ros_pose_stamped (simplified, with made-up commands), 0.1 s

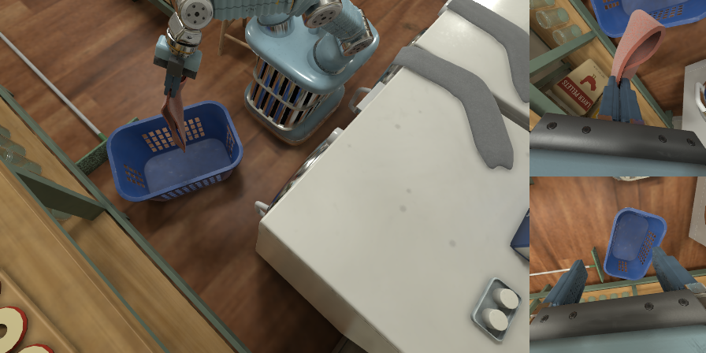R 424 -203 951, 0 0 -100, 0 100 0, 94. L 699 26 802, 45 -13 -88, -54 75 -38, 5. Camera 876 478 1371, -28 -19 -94, -67 74 5
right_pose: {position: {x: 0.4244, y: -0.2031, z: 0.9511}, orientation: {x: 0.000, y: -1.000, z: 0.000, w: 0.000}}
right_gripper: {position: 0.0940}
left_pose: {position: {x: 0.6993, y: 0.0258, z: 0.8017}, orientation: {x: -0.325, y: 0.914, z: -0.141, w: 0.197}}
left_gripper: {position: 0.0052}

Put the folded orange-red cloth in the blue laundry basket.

right_pose: {position: {x: 0.4242, y: -0.2030, z: 0.9510}, orientation: {x: 0.000, y: -1.000, z: 0.000, w: 0.000}}
left_pose: {position: {x: 0.7176, y: -0.0093, z: 0.7582}, orientation: {x: -0.359, y: 0.894, z: -0.181, w: 0.200}}
left_gripper: {position: 0.0000}
